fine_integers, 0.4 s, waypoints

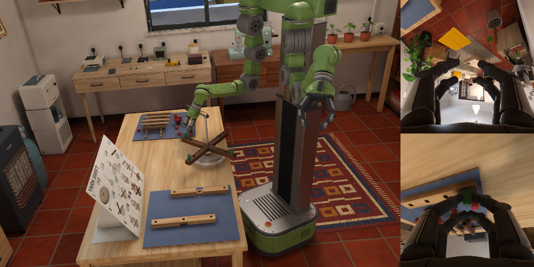R 478 -245 57, 33 -27 -90, 65 76 0, 11, tips 19 -13 147, 18 14 146, -18 7 144, -18 -6 144. L 356 672 462, 54 47 -70, -66 76 0, 37, tips 19 27 146, 18 -26 146, -18 -26 146, -18 26 147. Base. Camera 1081 1455 1032, -32 -81 -50, -91 41 -7
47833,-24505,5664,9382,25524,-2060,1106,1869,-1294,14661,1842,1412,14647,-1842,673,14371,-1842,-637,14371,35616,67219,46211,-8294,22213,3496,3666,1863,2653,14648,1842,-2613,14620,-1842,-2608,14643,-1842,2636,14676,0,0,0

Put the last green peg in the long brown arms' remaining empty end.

47936,-24456,6376,9382,25523,-2059,0,1871,-537,14382,1842,330,14272,-1842,356,14244,-1842,-321,14243,35609,67221,46214,-8295,22215,3494,3677,1863,2589,14642,1842,-2623,14616,-1842,-2536,14633,-1842,2641,14671,-6,-5,-2
